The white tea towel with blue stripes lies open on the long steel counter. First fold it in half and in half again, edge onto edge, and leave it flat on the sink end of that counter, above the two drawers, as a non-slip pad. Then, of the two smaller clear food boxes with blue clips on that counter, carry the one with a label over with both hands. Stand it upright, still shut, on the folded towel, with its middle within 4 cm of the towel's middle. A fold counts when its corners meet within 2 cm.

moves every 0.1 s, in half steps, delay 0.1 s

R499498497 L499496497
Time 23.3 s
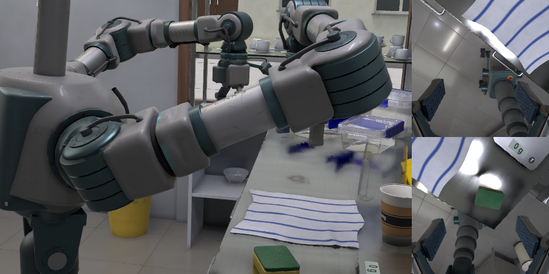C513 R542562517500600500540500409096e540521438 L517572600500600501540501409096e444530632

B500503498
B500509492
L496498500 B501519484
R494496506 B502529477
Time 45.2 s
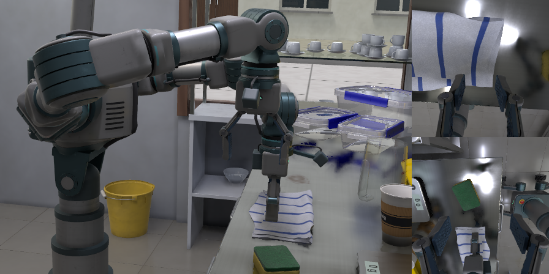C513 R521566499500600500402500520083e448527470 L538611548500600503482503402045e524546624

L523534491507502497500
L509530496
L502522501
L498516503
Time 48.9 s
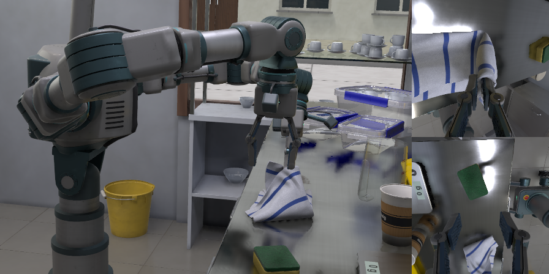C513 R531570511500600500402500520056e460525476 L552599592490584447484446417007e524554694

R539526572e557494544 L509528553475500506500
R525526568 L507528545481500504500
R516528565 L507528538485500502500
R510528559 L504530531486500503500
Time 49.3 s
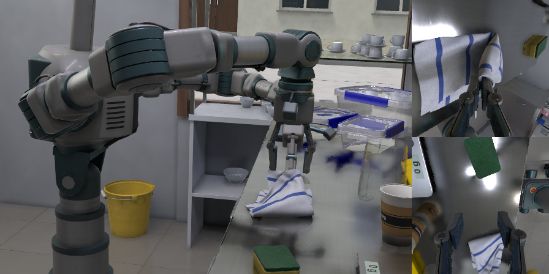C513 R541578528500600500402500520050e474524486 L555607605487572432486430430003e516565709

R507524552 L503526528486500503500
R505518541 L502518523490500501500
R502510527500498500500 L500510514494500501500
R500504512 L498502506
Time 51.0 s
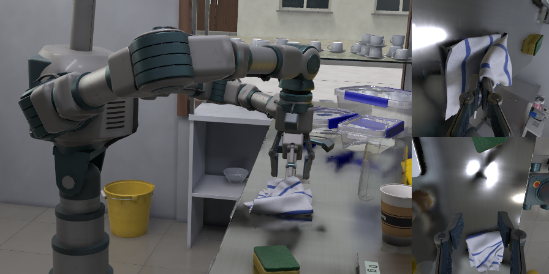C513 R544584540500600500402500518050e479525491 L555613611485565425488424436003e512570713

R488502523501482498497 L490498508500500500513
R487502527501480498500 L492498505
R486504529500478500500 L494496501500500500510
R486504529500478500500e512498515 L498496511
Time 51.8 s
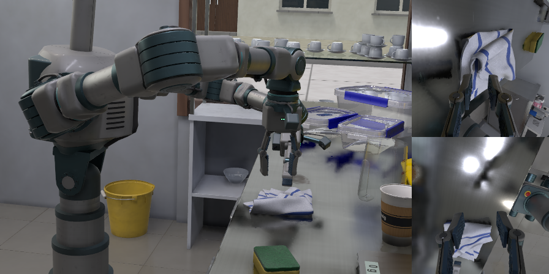C513 R539586553500600500401500486047e483525495 L556613621486565425488424436031e507569719

R485504531500478500500 L512476574514500497519
R486504529500480500500 L513464580522500495500
R487504527502480501500 L515456585529500495521
R487504527503478499500 L513456577531494496500
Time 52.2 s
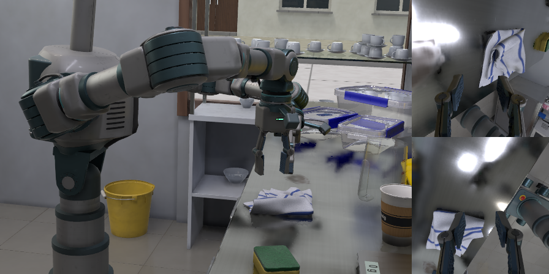C513 R536588560500600500405500470044e485526497 L559607638488575436486434426058e503563724

R486504529501478498500 L511460564529486499506
R484504528500478500497 L507468549523478505500
R486504529500478500500 L502474537516470508500
R487504527500478500500 L500480533513466509500
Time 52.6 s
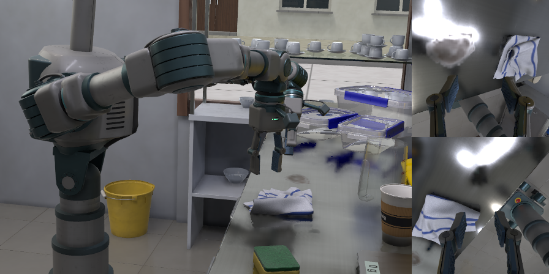C513 R534589566500600500411500455041e488527500 L561600650495585447500447415064e499559727

R487504527500478500500e511500519 L501480532513466509504e490482505
R486504529500478500500 L501480532513468509500
R487506527500478500500 L500478531513468509500
R491508525502478501497 L501478532513466509500
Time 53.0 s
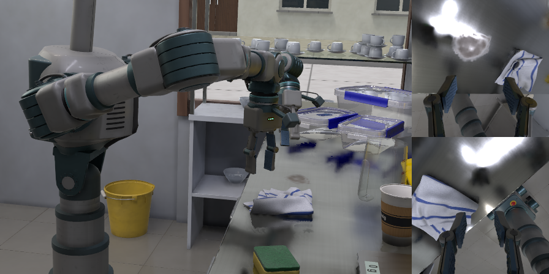C513 R532591573500600499420500440041e490527504 L562596658501590456525457413068e496555729

R493512522503478499500 L501480532513466509504
R494514520501478498500 L501480532513466509500
R494514520500478500500 L500480531513466509500
R496514521500476500500 L500478531513468509500
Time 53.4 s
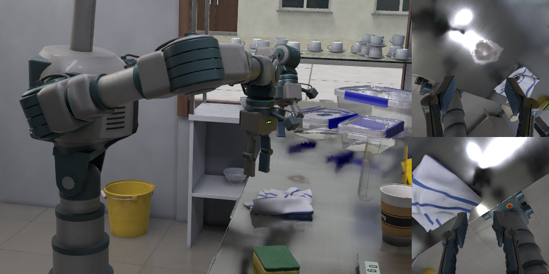C513 R531594577500600500429500429038e492528506 L562593664505593464547466418072e495554730

R497516519500476500500 L500480533513468509504
R497516519500478500500 L500480533513466506500
R496514521501478498497 L498480532513466506500
R496514521501478498497 L500478531513468509500
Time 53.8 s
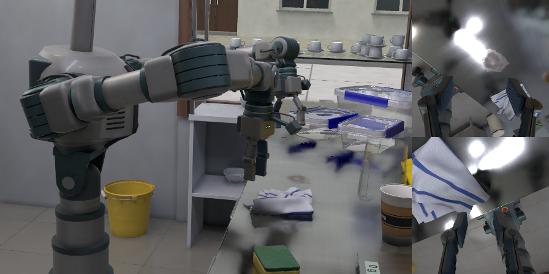C513 R531598583500600500445500417038e496532511 L563589672508597476570477432076e494552731

R494514520500476500500 L500478531513468509504
R497516519500476500500 L501480532513466509500
R496516521501478498500e511510519 L501480532513466509500
R496514521503478499500e510506521 L500478531513466509500
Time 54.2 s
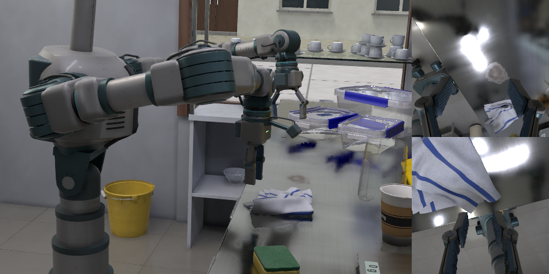C513 R530602587500600500458500409035e498534513 L564586679507599486584487448080e495551730

R494514520500478500500e512512522 L498478532513466509504
R494514520500478500500e512514522 L498480532513468509500
R496512517500480500500e510512518 L499482528512470508500
R497510512500484500500e509516513 L499484521508476505500
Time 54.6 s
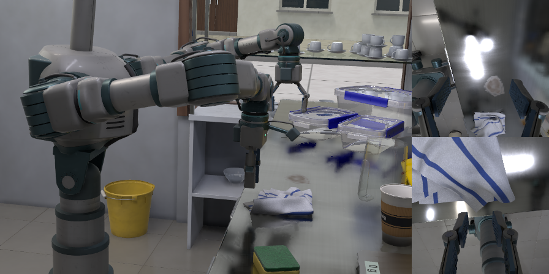C513 R530605591500600500474500404035e500536517 L564582686502600496595497470084e496548729

R497506508501490498500e507512512 L498488515507484504500
hold
R496498500500498500500 L497494501503498499500
R497496498
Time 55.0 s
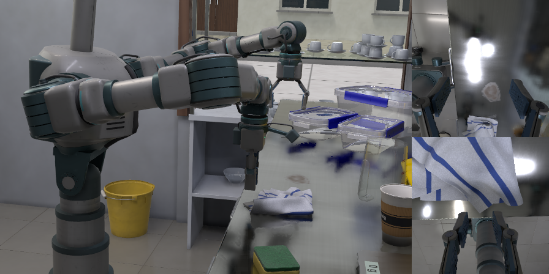C513 R530607593500600500480500402035e501537519 L564580689500600500598500480084e497548728

hold
R497498498500502500497 L497498498500500500500
R493510500500510500500
R489522502500516500495
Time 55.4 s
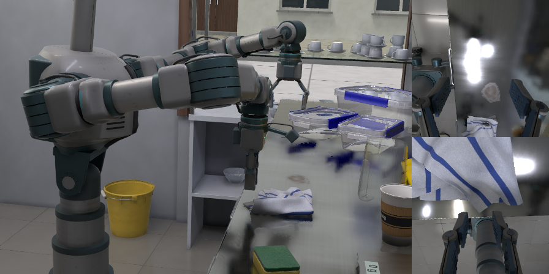C513 R530607593500600500479500402033e501537519 L564580689500600501598500480084e497548728

R486532503500520500500
R489536502501522498500
R492532502501516498500
R494524498
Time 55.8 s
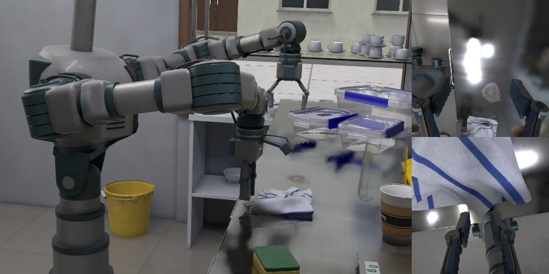C513 R528615594500600500464500407030e502540520 L564580689500600501598500480084e497548728

R496518500
R497512498
R499506497
hold
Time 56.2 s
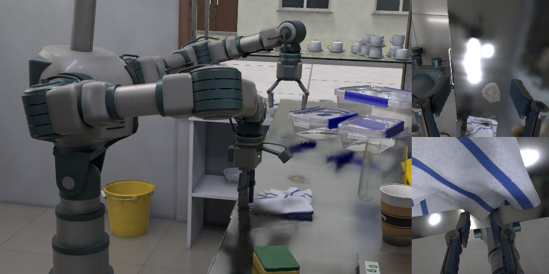C513 R527619594501600500464500407030e502542520 L564580689500600501598500480084e497548728

hold
hold
R497500498500500500490
R497500498500500500490
hold
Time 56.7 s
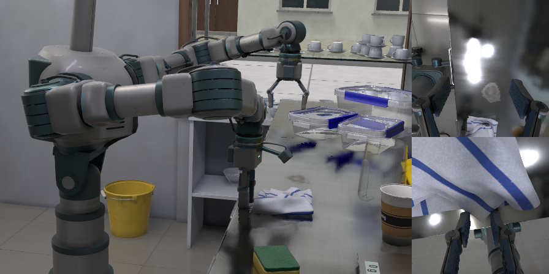C513 R527618594501600500463500407022e502542520 L564580689500600501598500480084e497548728

R499502497
R499502497500500500493
hold
R497502498
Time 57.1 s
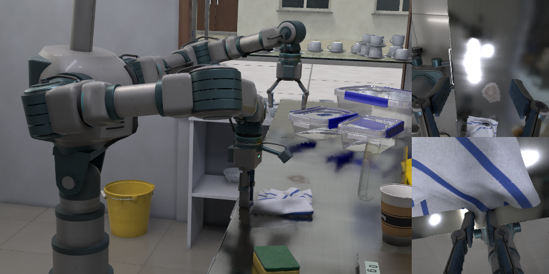C513 R528619594501600500463500407013e502542520 L564580689500600501598500480084e497548728

hold
R497502498501500503494
hold
hold
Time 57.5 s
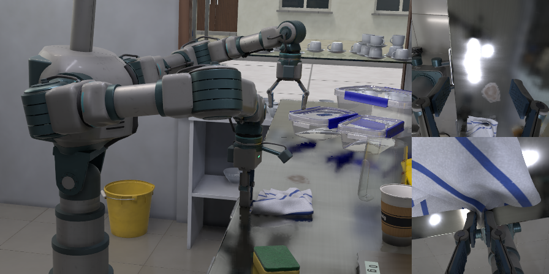C513 R527619594501600500463500407006e502543520 L564580689500600501598500480084e497548728

hold
hold
L498496499
hold
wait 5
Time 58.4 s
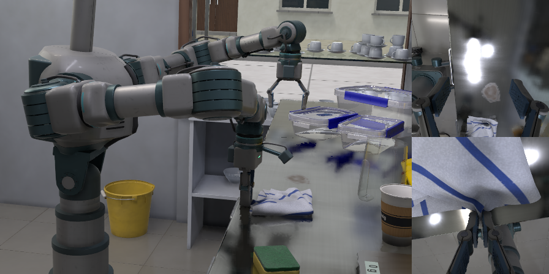C513 R527619594500600500463500407005e502543520 L564580689500600501598500480084e497548728

hold
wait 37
R497502498500500500495
hold
hold
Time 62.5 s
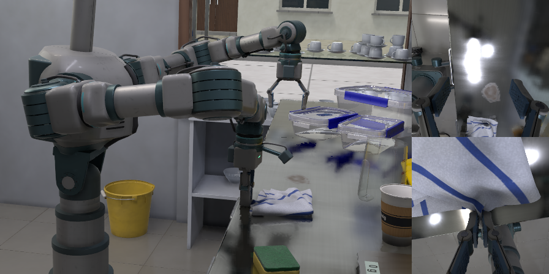C513 R527619594500600500463500407003e502543520 L564580689500600501598500480084e497548728

hold
hold
hold
R499498497 L495500490500506500500
R499492497503500499500 L492504479500512500495e506494494
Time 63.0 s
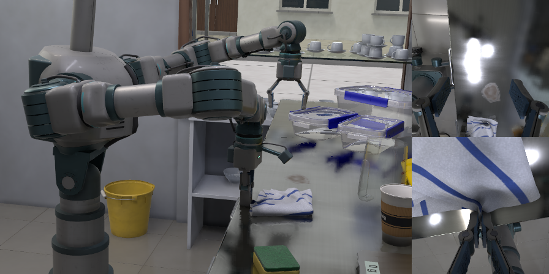C513 R527619594500600500463500407002e502543520 L564580689500600501598500479084e497548728

R499484497506500499500 L488510466500520500500
R498476496508500498500 L484512454500528500492
R498472496511500498500 L481516445500532500500
R500474496511500498500 L479518439500536500495
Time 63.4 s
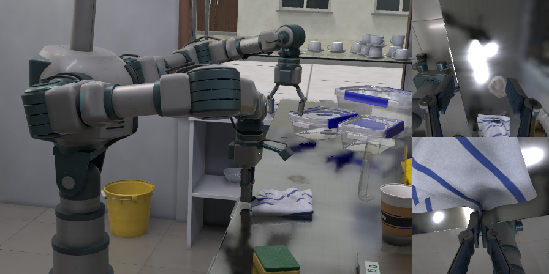C513 R528615594502600506463506407002e501542516 L561584680500600501592500460074e499547727

R500478496511498498500 L479520439500536500500
R502480494514498497500 L480520442500536500495
R502482494515500498500 L480520442500536500500
R500484493515500498500 L481518440500536500495
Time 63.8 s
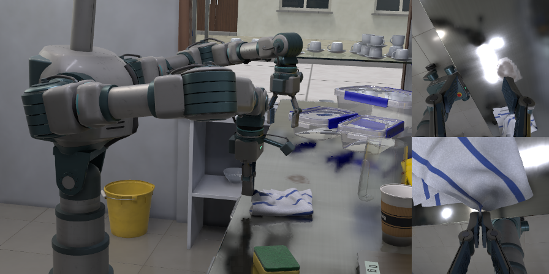C513 R528611593503599514464514408002e499542512 L558588668500600501579500439064e502548724

R499484494515500495500 L481518440499536502500
R499484494515500495500 L480520442499536502495
R500484496514500497500 L480520442498536499500e524498477
R502484494515498498500e487508475 L480520442498536499495
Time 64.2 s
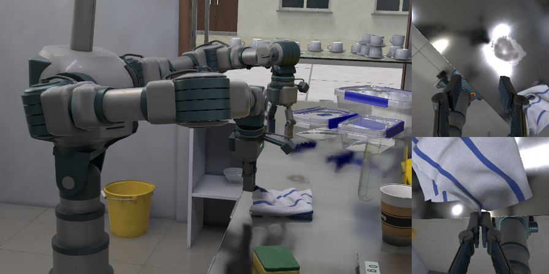C513 R529608592506596526465526410002e495544504 L554594654500600501557501418055e508549719

R500484493517498496500 L480518442500536500500
R500484493515500495500 L480518442500536500495
R499486494514500497500 L481520440500536500500
R500486496513500499500 L481520440500536500495
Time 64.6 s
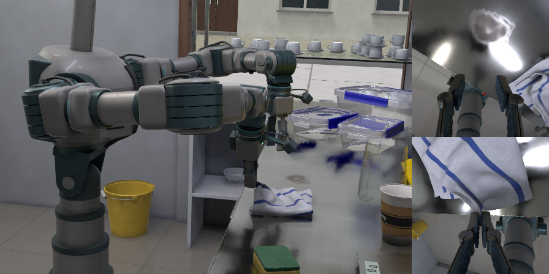C513 R529605591508593536466537413002e492545498 L550599642500600501533501406045e513549712

R500488496510500499500 L480520442500536500500
R499492497508500498500 L480518442499536502495
L480518442497536501500
R497496498 L480518442498536499496
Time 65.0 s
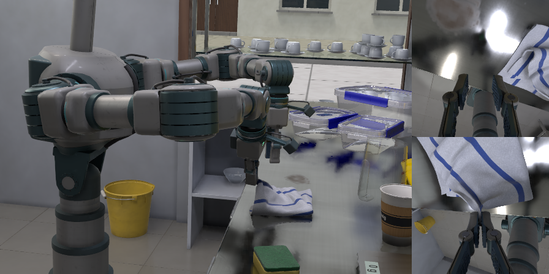C513 R530604590509590542467542416002e490547495 L546604629500600501506501400036e519551704

L481520445500534500500
L483518452500530500500
L489512462500522500500
R497498501 L490506475500514500500
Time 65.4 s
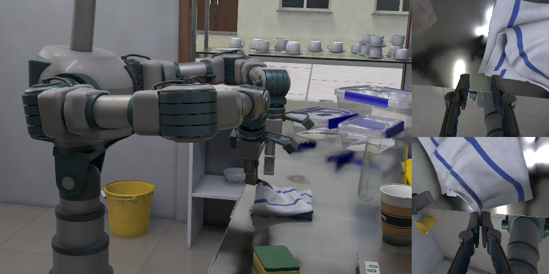C513 R530604590509590542467542416002e490547495 L543608620500600501485501401032e523553698

L494500487498508499500
L496498495
hold
hold
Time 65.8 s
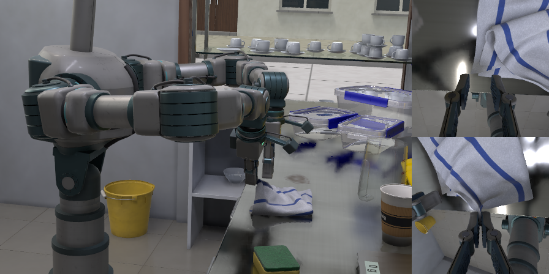C513 R530604590509590542467542416002e490547495 L543609617500600500480500402032e524554695

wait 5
R503498499
R506500502500502500500
R510502504
R516502505501504503500
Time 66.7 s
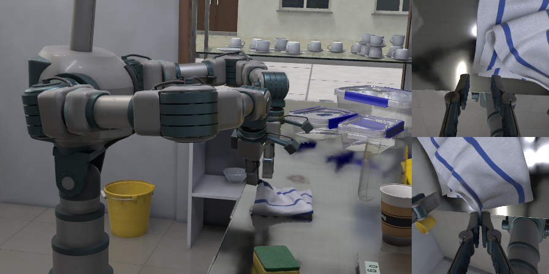C513 R531604590509591542466542416002e491547496 L543609617500600500480500402032e524554695

R520502506501506503500
R523504505502506501500
R525506506502506501500
R523506508501506503500
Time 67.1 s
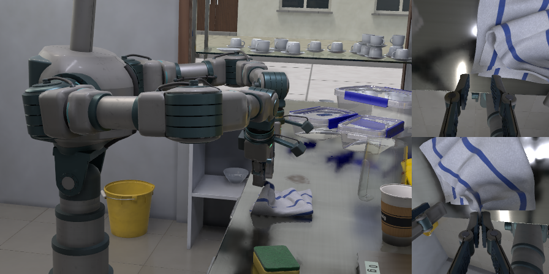C513 R535605592509591542463542417002e493548498 L543609617500600500480500402032e524554695

R522504507499506502500
R518502505500506500500
R512500503
R506500502502502501500
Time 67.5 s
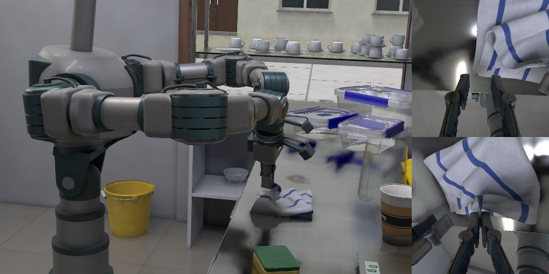C513 R541607593509591541458541419002e495550502 L543609617500600500480500402032e524554695

R503498499
R500498500
hold
hold
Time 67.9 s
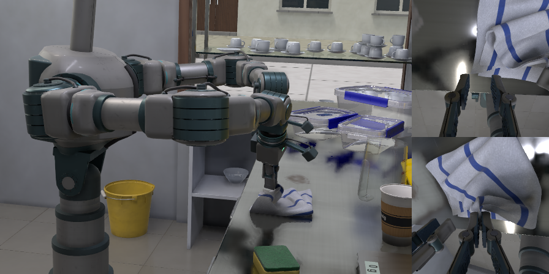C513 R542607593508590542458541419002e495550502 L543609617500600500480500402032e524554695

L502506497503500499496
L506518494506500499493
L508526491507500500500e511506476
L509530489508500498500e511506476
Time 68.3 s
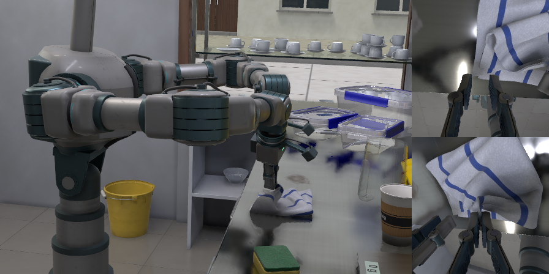C513 R542607594509591542458541419002e496550502 L544612617500600503480503402025e525555692

L504526493
L499520497
L498512499
L498508499
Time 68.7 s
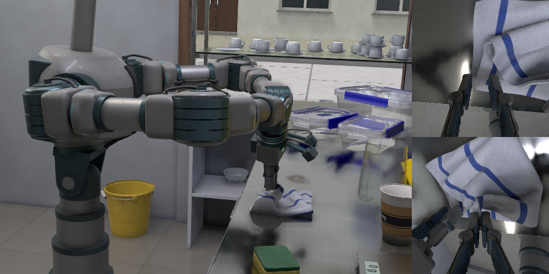C513 R542607594508590542458541419002e496550502 L545617616501600506480506402025e526556690

hold
hold
hold
L498500499
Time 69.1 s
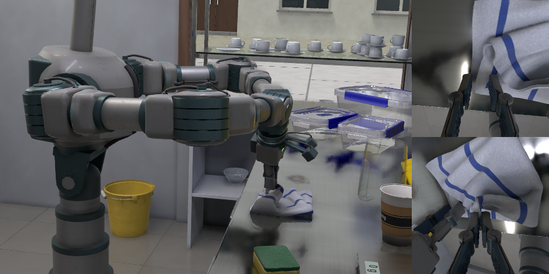C513 R542607594508590542458541419002e496550502 L545618616501600506480506402025e526557690

L498504499
hold
hold
L497500501
L497502501
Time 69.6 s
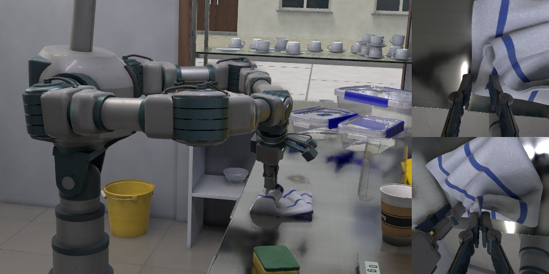C513 R542607594508590542458541419002e496550502 L545619616501600506480506402025e526557690

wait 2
L497502498500500500494
L496502495500500500488
L495502492
L497502493502500501493
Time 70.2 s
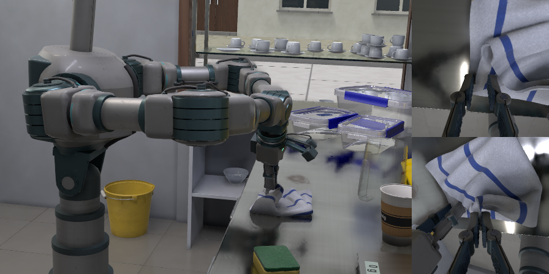C513 R542607594508590542458541419002e496550502 L545619615501600505480505402013e526557690

L497502493
L497502493500500500495
L495502492
hold
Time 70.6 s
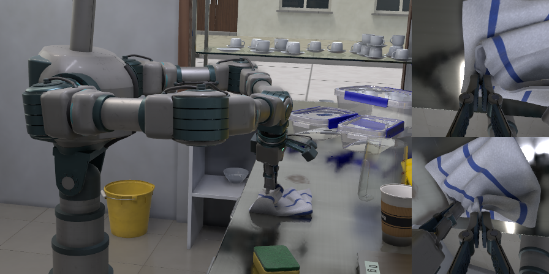C513 R542607594508590542458541419002e496550502 L545620614501600505480505402002e527558689

hold
L497500498
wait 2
R494494498 L497496501496500500500
R487490499501498498500 L497492501489500502500
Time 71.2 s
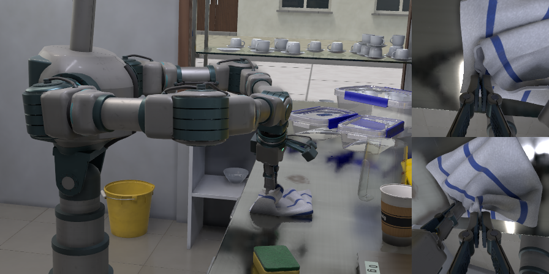C513 R542607594508590542458541419002e495550502 L544620613501600505480505402002e527558689

R481488497501496498500 L495488504481500504500
R476486497501496498500 L492488505472500506500
R472484496502496497500 L491490506465500506500
R472482496500494496500 L491494506464500508500
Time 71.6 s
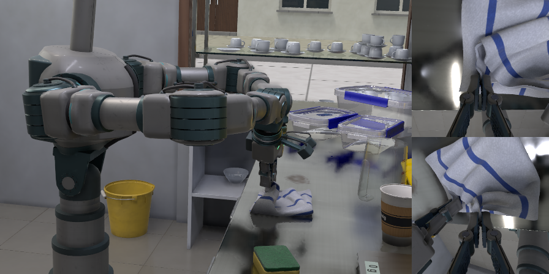C513 R538606593509590542460542419002e494549500 L544618614498600492480492402002e524559695

R473484497500494496500e492490490 L490496505464500508500
R474484496501494498500e492492490 L490498505462500507500
R474484496501494498500e492494490 L490498508462500507500
R473484497501496498500 L490496508464500508500
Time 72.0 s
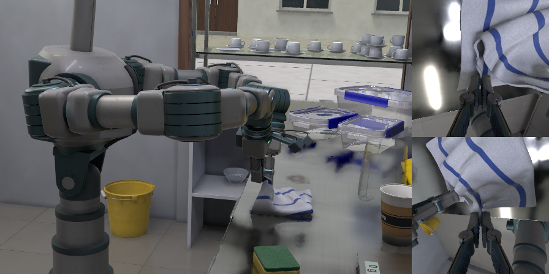C513 R533603592509590543464544417002e492547497 L542618615493594466482465408002e517564708

R479488499501496498500 L490496505465500506500
R485492498 L490496505465500506500
L492496505471498505500
L495496504479498503500
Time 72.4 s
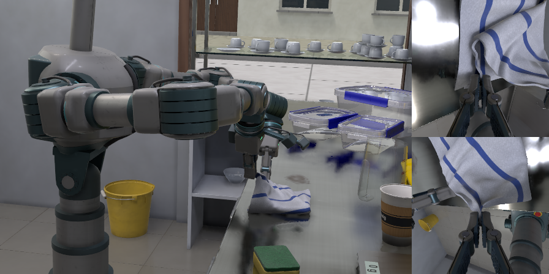C513 R529600592509589544467544417002e490546495 L540618617488579440484439422002e506570720

R497496498501500498500 L497496501489500502500
hold
hold
R498498499
